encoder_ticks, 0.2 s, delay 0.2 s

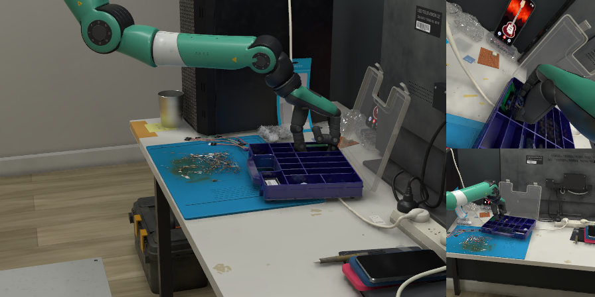R joints 30 27 62 9 -53 -26, 716 -321 34, -2 -11 -99, 99 -17 0, 22, tips 21 29 153, 23 88 155, 9 53 90. Camera 76 -1831 633, 25 91 -34, 96 -27 -1
2389,2359,2752,2153,1448,1758,22,21,29,153,23,88,155,9,53,90

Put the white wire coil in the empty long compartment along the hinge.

2391,2344,2834,2150,1388,1768,27,21,23,153,22,92,155,8,54,93
